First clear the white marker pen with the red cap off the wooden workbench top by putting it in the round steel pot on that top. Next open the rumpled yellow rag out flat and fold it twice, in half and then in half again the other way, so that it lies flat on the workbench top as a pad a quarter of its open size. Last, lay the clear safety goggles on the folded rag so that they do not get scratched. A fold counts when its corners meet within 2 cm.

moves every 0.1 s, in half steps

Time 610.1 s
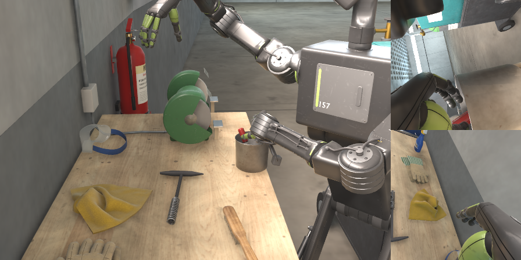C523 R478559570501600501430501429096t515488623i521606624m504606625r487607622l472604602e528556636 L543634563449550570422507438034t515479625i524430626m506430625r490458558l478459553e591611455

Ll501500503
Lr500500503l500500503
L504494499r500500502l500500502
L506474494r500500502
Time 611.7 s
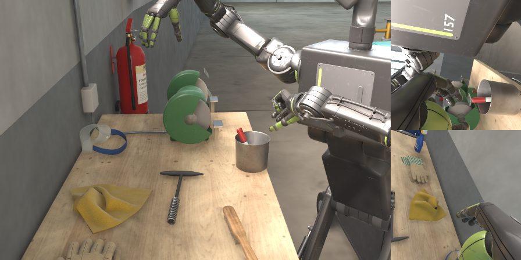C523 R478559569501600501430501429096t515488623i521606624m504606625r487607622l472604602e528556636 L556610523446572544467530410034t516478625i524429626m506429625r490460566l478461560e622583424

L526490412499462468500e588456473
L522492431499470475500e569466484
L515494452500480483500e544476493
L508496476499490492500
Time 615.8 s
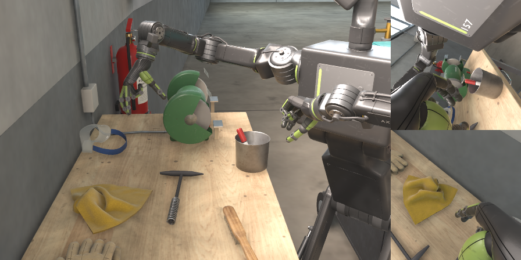C523 R461607555538590479409532473096t515488623i524605624m506606625r490540567l479539560e512580627 L561609506452582531496534406034t516478625i524429626m506429625r490460566l478461560e638575420

R497578437507518489500e468518458 Le499500503
R500574436510518492500
R504568435511518496500e468500452 Le499500503
R507568436512516498500e467496450 L504500501
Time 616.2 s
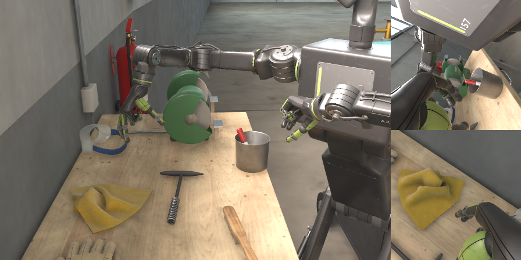C523 R460623542542588479409540487096t515488623i524605624m506606625r490540567l479539560e505585618 L561609506452582531496534406034t516478625i524429626m506429625r490460566l478461560e638575420

R504556441514516503500e468490448
R504550446515514505500e472494446
R502546453515514507500e475492449
R500538458515512512500e478484451
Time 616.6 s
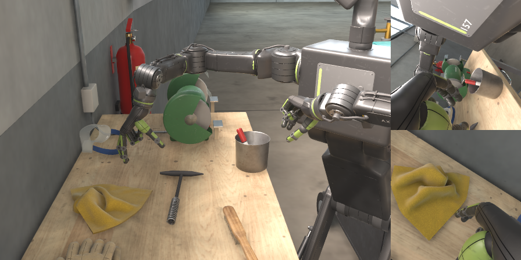C523 R460635530537591484408538501096t515488623i524605624m506606625r490540567l479539560e499583606 L561609506452582531496533406034t516478625i524429626m506429625r490460566l478461560e638575420

R496530465514510516500e482478451 Le498502501
R494522472512510517500e486476454
R490514478511510517500e488472455
R488508483509510520500e491474463
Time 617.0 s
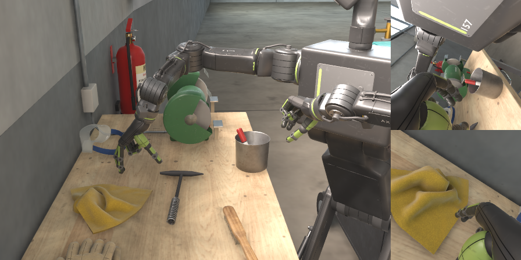C523 R457641524526596491404527512096t515488623i524605624m506606625r490540567l479539560e496577597 L561609506452582531496534406034t516478625i524429626m506429625r490460566l478461560e638575420

R485504488509508520500e493472462
R486502490509506518500e495474468
R483498495509506518500e497474469
R484494497506506517500e498474471
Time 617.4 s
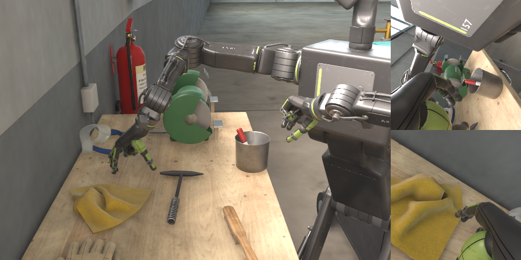C523 R453642522512599496402512518096t515488623i524605624m506606625r490540567l479539560e495572590 L561609506452582531496534406034t516478625i524429626m506429625r490460566l478461560e638575420

R485492499505504515500e499482479
R487490500505504513500e500482481
R491492503503504509500e500488487
R494492502501502508500e500490489
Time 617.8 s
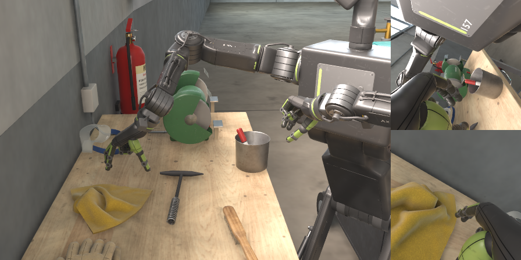C523 R449641522503600499402503521096t515488623i524605624m506606625r490540567l479539560e495568587 L561609506452582531496534406034t516478625i524429626m506429625r490460566l478461560e638575420

R498494501
R502496499501500502500
hold
hold
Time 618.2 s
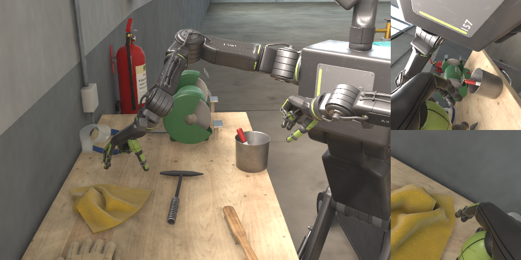C523 R448641522500600500402500522096t515488623i524605624m506606625r490540567l479539560e495567586 L561609506452582531496534406034t516478625i524429626m506429625r490460566l478461560e638575420

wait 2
R504496501
R505494502
R504494501
hold
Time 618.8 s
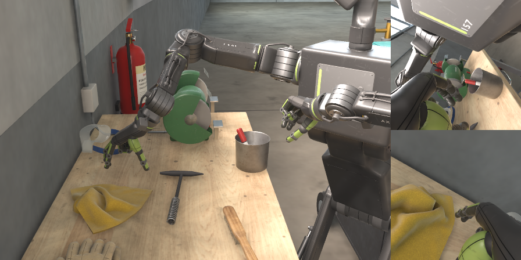C523 R449641522500600500402500522096t515488623i524605624m506606625r490540567l479539560e495567587 L561609506452582531496534406034t516478625i524429626m506429625r490460566l478461560e638575420

hold
hold
R504506501t500509501i500492501m500491500
R504528501t500512501m500488500
R503548501t500508501i500493501
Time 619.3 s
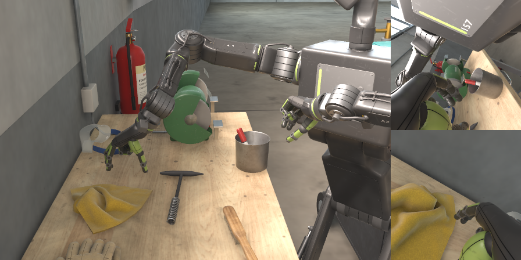C523 R449643522500600500402500522088t515495624i524599625m506599625r490540567l479539560e495568586 L561609506452582531496534406034t516478625i524429626m506429625r490460566l478461560e638575420

R503560501t500504500i500496500
R504558499t500506501i500496500m500498500r500500499l500501499
R504548499t500501500i500499500m500499500
R504532501i500499500
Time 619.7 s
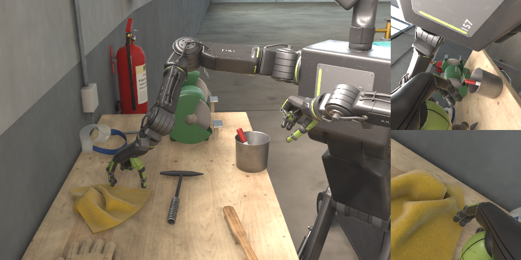C523 R449656522500600500402500522077t515502625i524594626m506594625r490540566l479539559e494573583 L561609506452582531496534406034t516478625i524429626m506429625r490460566l478461560e638575420

R504516501
R503506501
R503502501
Ri500501500
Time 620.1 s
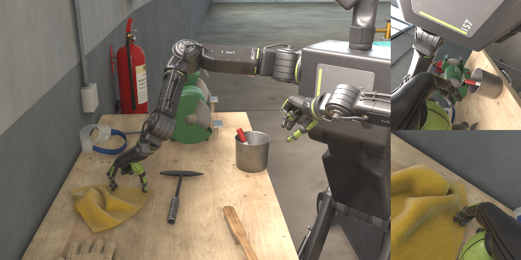C523 R449659522500600500402500522079t515499624i524594626m506594625r490540566l479539559e494575582 L561609506452582531496534406034t516478625i524429626m506429625r490460566l478461560e638575420

R502500499
R502502499
hold
Rm500501500
hold
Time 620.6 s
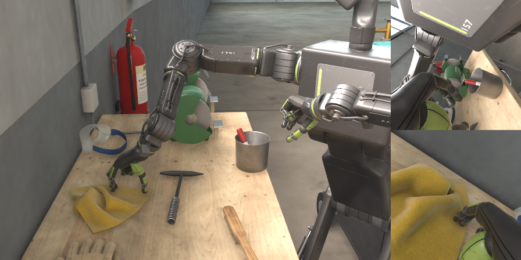C523 R449659522500600500402500522080t515499624i524595626m506594625r490540566l479539559e494575582 L561609506452582531496534406034t516478625i524429626m506429625r490460566l478461560e638575420

hold
R503498509500494500500
R505500530500482500500m501501500
R504500547500474500500
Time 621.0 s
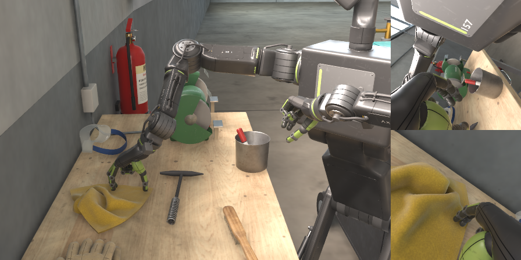C523 R449659526500600500401500514080t515499624i524595626m507594625r490540566l479539559e494575586 L561609506452582531496534406034t516478625i524429626m506429625r490460566l478461560e638575420

R504500552500474500500
R504492541500478500500i500499500
R503472520
R501452496501496502500m499500500
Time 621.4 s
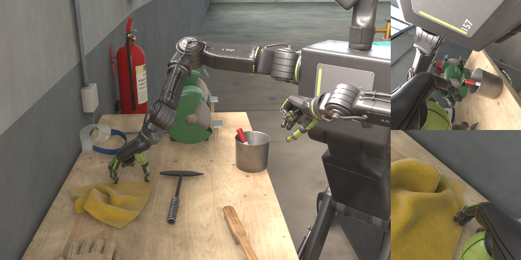C523 R449656533500600500400500501080t515499624i524594626m507595625r490540566l479539559e497575598 L561609507452582531496533406034t516478625i524429626m506429625r490460566l478461560e638575420

R499434468
R497428446t500510500i500491500m499490500
R494438424500496500500t500512500i500489500m500488500
R489458406500492500500t500512500i500489500m500488500
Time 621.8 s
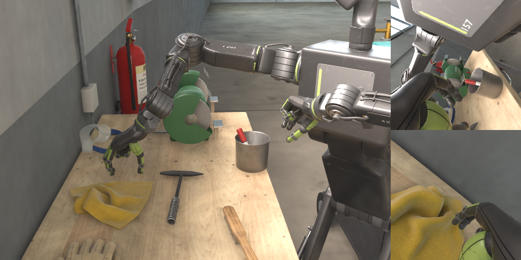C523 R447643520500600500400500499062t515508624i524585626m506585625r490540566l479539559e496571592 L561609506452582531496534406034t516478625i524429626m506429625r490460566l478461560e638575420

R486478397500486500500t500511500i500489500m500488500
R487492394500482500500t500501500i500499500m500499500
R489498398501482502500t500513499i499494499m500494499r500501499l500500499
R490498408501484502500t500503500i500496500m500496500r500500501l500499500
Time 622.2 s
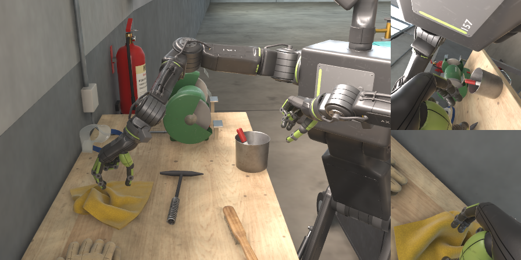C523 R444642497500600501401500487045t515518624i523578625m506578625r490540565l478540559e494571573 L561609506452582531496534406034t516478625i524429626m506429625r490460566l478461560e638575420

R494496430499488503500t500503500m500495500r500500501
R497496456499492503500t500508499i500495500m500496500r500500501l501500500
R500496483t499500500i500499500m500499500l501500500
Rt500499500
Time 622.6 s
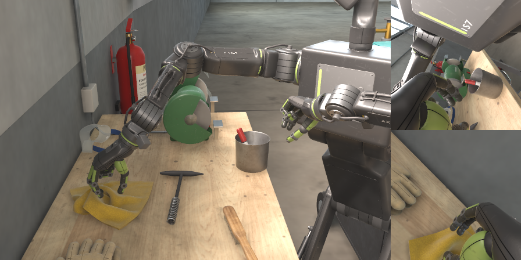C523 R443642489500600500402500482036t515522624i523573625m506574625r490540566l479539559e495573563 L561609506452582531496534406034t516478625i524429626m506429625r490460566l478461560e638575420

hold
hold
R504502499500502500500t500507500i500495500m500496500
R510514492500508500500t500510500
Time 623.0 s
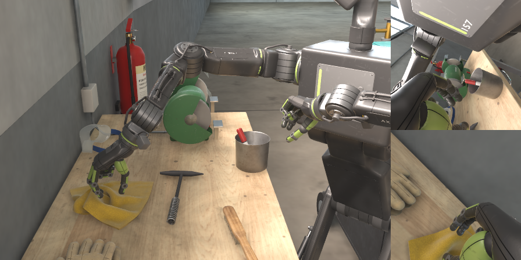C523 R443643489500600500401500483034t515522624i524572626m506572625r490540566l479539559e495573563 L561609506452582531496534406034t516478625i524429626m506429625r490460566l478461560e638575420

R515526484500514500500t500505500i500495500m500495500
R522536477500520500500t500504500i500495500m500495500
R522540477498520501500t500502500i500495500m500496500
R517542483498516501500t500501500i500499500m500499500
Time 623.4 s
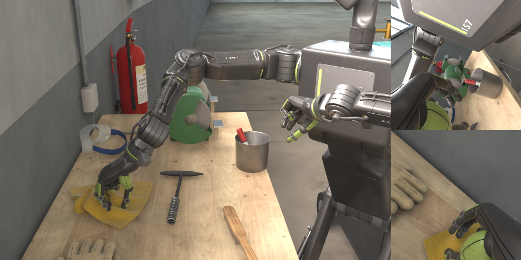C523 R446651484500600500400500497023t515528624i524565626m506566625r490540566l479539559e496577556 L561609506452582531496534406034t516478625i524429626m506429625r490460566l478461560e638575420

R510536492500510500500t501511497i499494498m500495498r500500498l500500499
R506532498t500503499i500498499m500499499r500500499l500500501
R503524501t501510497i499494498m500495498r500500498l500501499
R503512501t501514495i499492498m500493498r500500497l501500497
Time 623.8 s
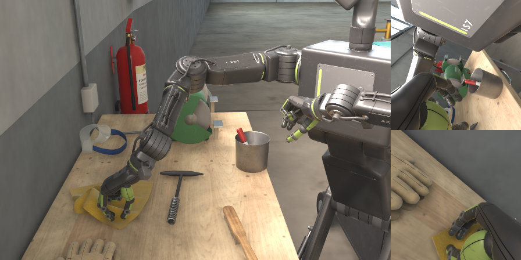C523 R447658484500600500400500500011t516536622i523561624m506563623r490540565l479539559e497581552 L561609506452582531496534406034t516478625i524429626m506429625r490460566l478461560e638575420

R503504501l501500497
R503502501t499490503i501505502m500503502r500500502l500500502
R503502501r500500502l500500502
R503502501r500500502
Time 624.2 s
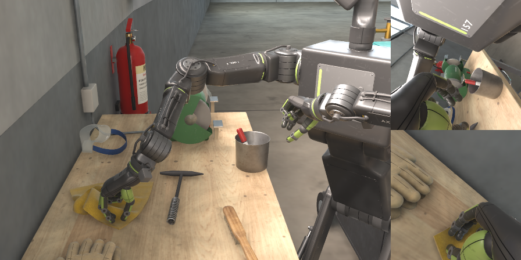C523 R447659484500600500400500499016t515532624i523563625m506563625r490540565l479539559e497582552 L561609506452582531496534406034t516478625i524429626m506429625r490460566l478461560e638575420

Rr500500501l500500501
hold
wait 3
R503500501
hold
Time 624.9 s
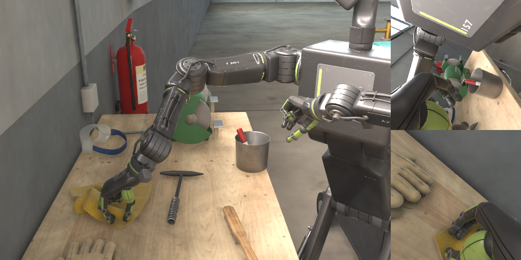C523 R447659484500600500400500500019t515529624i523564625m506564625r490540566l479539560e497582552 L561609506452582531496534406034t516478625i524429626m506429625r490460566l478461560e638575420

R503502501
R503502501
R503502501
hold
Ri500501500
hold
Rm501501501
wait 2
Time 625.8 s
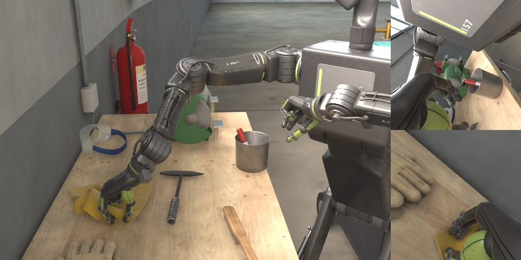C523 R447660484500600500400500500020t515530624i523564625m507564625r490540566l479539560e497583552 L561609506452582531496534406034t516478625i524429626m506429625r490460566l478461560e638575420

R510502498500490500500t499499501i501502501
R519502495500478500500
R527502492500470500500
R533504490499464498500t500498501m499500500
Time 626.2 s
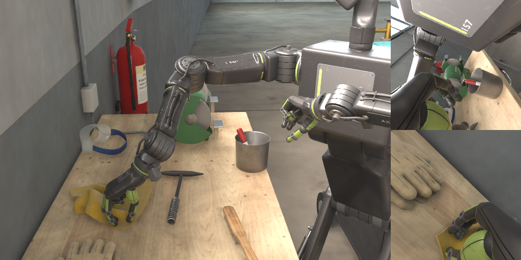C523 R451659482500600500401499483019t514531624i524566626m507565626r490540566l479539560e496582555 L561609506452582531496534406034t516478625i524429626m506429625r490460566l478461560e638575420

R535504490499462498500
R535502490502462499500t501497501i500499500
R535502490502464499500
R534504488499464498500t501496500
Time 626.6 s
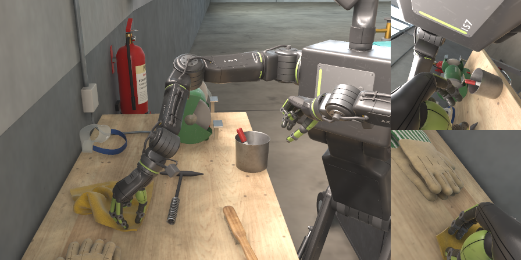C523 R457659480500600500409500458019t514531625i524564626m506565626r490540566l479539560e495581559 L561609506452582531496534406034t516478625i524429626m506429625r490460566l478461560e638575420

R529504492499468498500t501496500
R526502495500474500500i500500499
R518484496500484500500
R508464499t501497500
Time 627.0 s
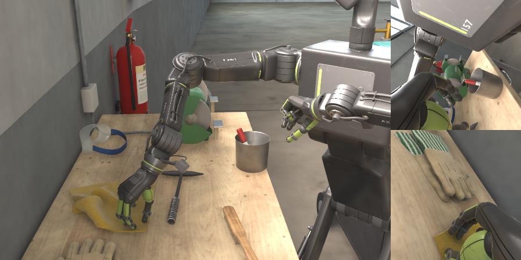C523 R460657478500600500417500444022t515528625i524564625m506564626r490540566l479539560e494581562 L561609506452582531496534406034t516478625i524429626m506429625r490460566l478461560e638575420

R490448512500498500500t500499500
R475440526t500501500
R455440546t500502500
R438446558
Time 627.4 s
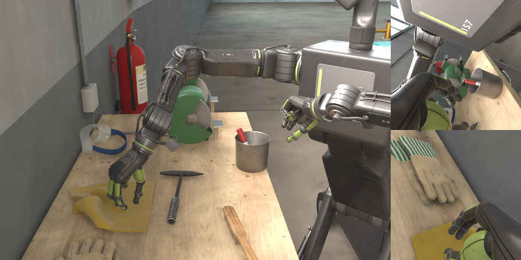C523 R453646485500600500417500444021t515528625i524564625m506565626r490540566l479539560e494576569 L561609506452582531496534406034t516478625i524429626m506429625r490460566l478461560e638575420

R430454566500502500500
R431460568500504500500t499497500i500504501m500504500
R431472568500512500500
R430484570501518502500
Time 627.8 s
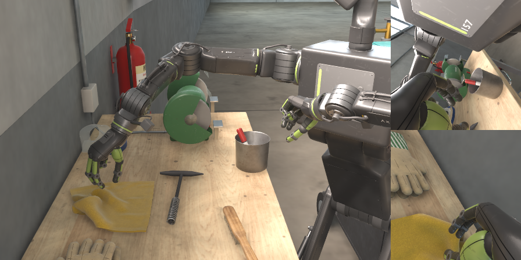C523 R438639500501600500414500448027t515526625i524568626m506568626r490540566l479539560e493575579 L561609506452582531496534406034t516478625i524429626m506429625r490460566l478461560e638575420

R430500572501526502500t500499500
R431510574500532500500
R435516572500534500500
R436516570501534502500
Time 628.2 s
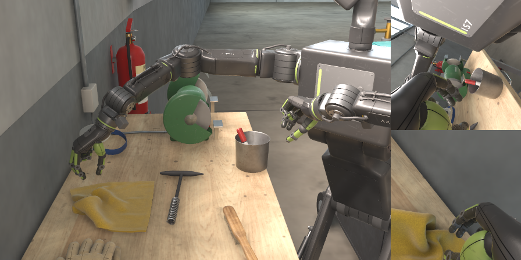C523 R422642516501600500405501469028t515526625i524568626m506568626r490540566l479539560e493578582 L561609506452582531496534406034t516478625i524429626m506429625r490460566l478461560e638575420

R449512554501528502500
R467508538500520500500
R486504520500512500500
R498500507501504502500
